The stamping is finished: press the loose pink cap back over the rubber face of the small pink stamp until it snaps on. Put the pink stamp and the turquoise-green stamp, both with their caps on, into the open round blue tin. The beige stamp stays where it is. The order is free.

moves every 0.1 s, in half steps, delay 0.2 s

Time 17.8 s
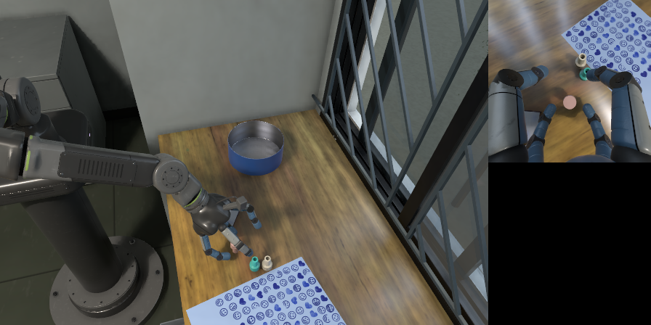C547 R499686360558580486429542444081t500447647i544500647m500544647r456500647e381596351

Rt500513500i496500500r504500500
Rt500502499i495500499m500495499r505500499
Rt500504499i490500498m500490498r510500498
Rt500505500i495500500m500495500r505500500
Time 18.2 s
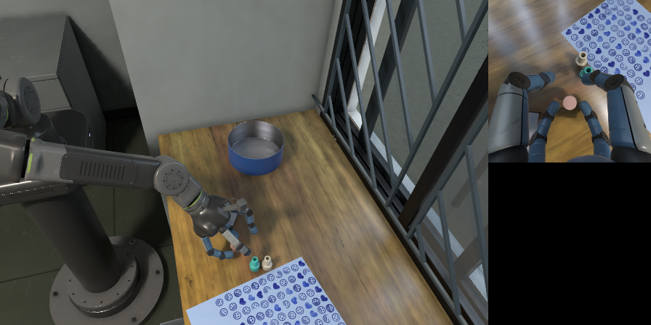C547 R499687360558580486429542444056t500462647i535500647m500535647r465500647e382597351

Rt500511500i492500500m500492500r508500500
Rt500511500i495500501m500497501
Rt500512500m500495500
Rt500505500i495500500m499500500r499500500
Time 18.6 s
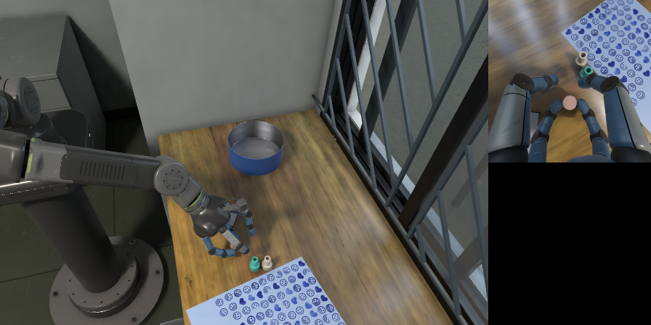C547 R499687360558580486429542444045t500467647i529500646m500528646r471500646e382597351

Rt500504500m499500500r499501500
Rt500501499i495500498m500494498r505501498
Rt500503498i493500497m500490497r510501497
hold
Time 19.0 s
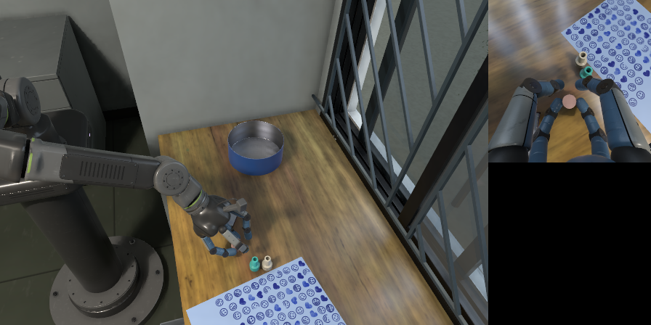C547 R499687360558580486429542444033t500477647i523500647m500526647r473499647e382597351

Rt500503499i495500498m498492497r509501498
Rr507502498
hold
Rm497494498
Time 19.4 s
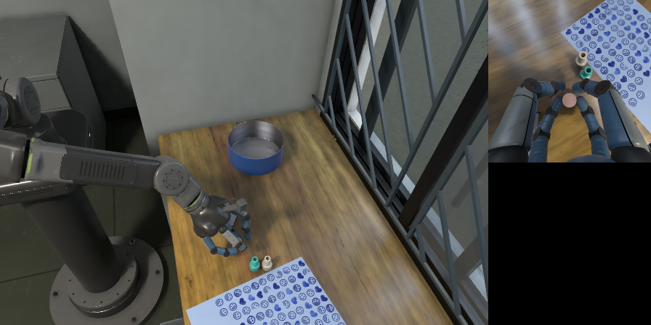C547 R499687360558580486429542444026t500480645i516500644m503522646r478497646e382597351

hold
hold
hold
hold
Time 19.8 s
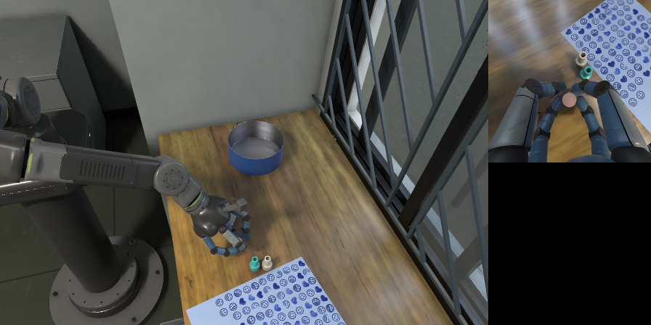C547 R499687360558580486429542444024t500481645i515500643m503521646r478496646e382597351

R500480500
R500458500
R500428500
R500410503e478456518
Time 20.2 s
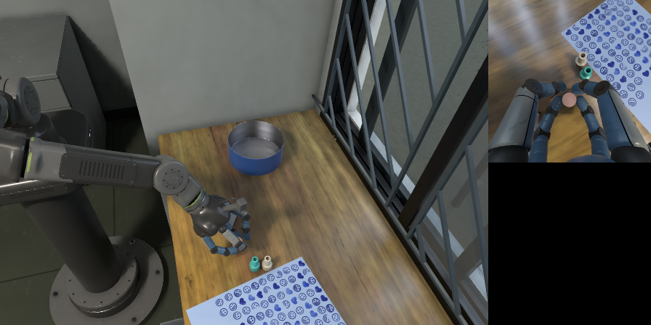C547 R499686360558580486429543444024t500482645i515500643m503521646r478496646e381597351

R503400514500498500500
R505400530500496500500
R512414560500492500500
R514430590500488500500
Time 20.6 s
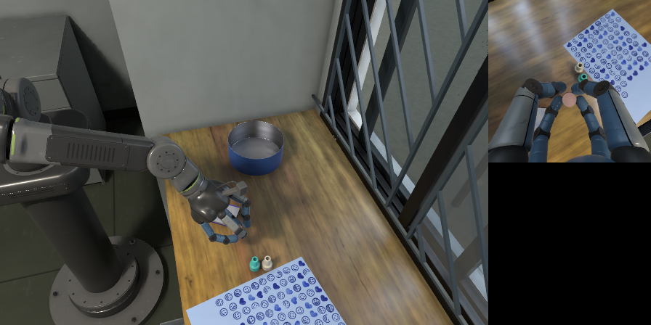C547 R499672361559580487429543444024t500482645i515500643m503521646r478496646e378591354

R519456622500484500500
R523478642500482500500
R526492656500480500500
R526498659500480500500
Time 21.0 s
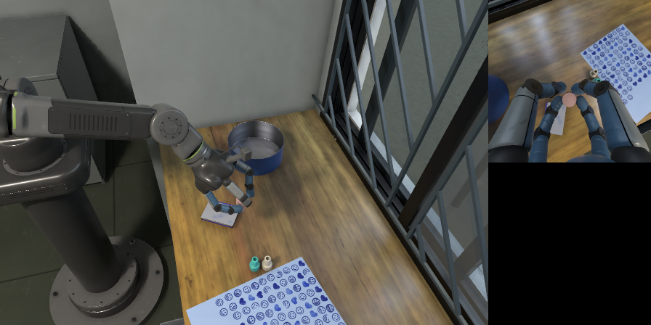C547 R502661375559580490433543439023t500482645i515500643m503521646r478496646e379586357

R526500662500480500500
R526500662500480500500
R526500662500478500500
R526500662500478500500
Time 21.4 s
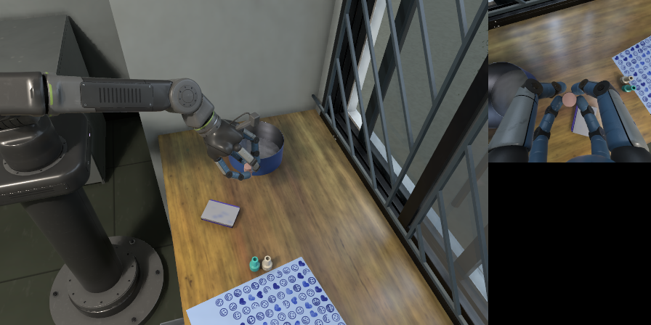C547 R506661400560580497440542432023t500482645i515500643m503521646r478496646e389584363

R526502662500478500500
R525506658500480500500
R521520632500484500500
R515536601501488499500
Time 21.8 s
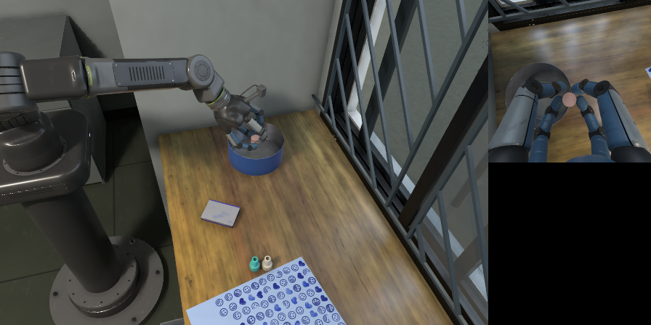C547 R511661426560580504448542426023t500482645i515500643m503521646r478496646e401585370

R509548563501492499500
R504548534
R502534513e514508511
R500520506500498500500
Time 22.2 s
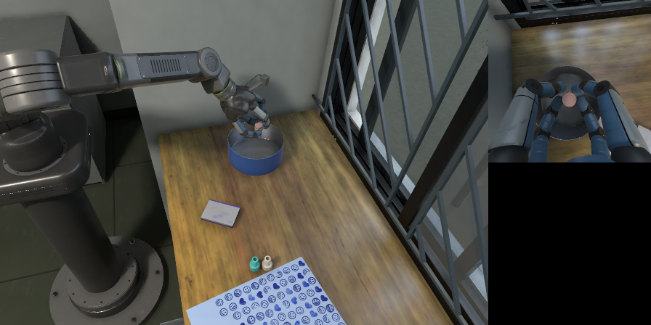C547 R513667442560580508453542422023t500482645i515500643m503521646r478496646e411588377

hold
hold
R500500500
hold
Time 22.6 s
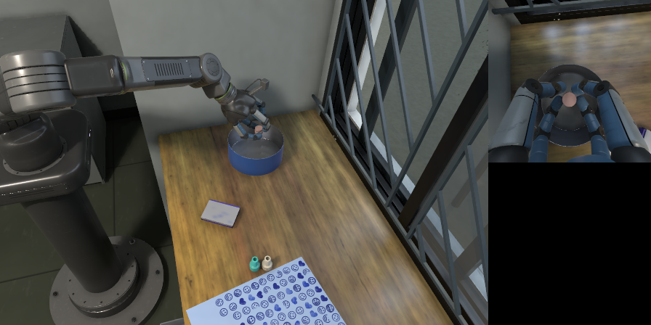C547 R513670443560580508454542422023t500482645i515500643m503521646r478496646e413589379

R500502500
R500518500
R499540499
R499560499
R496572499
R497570500
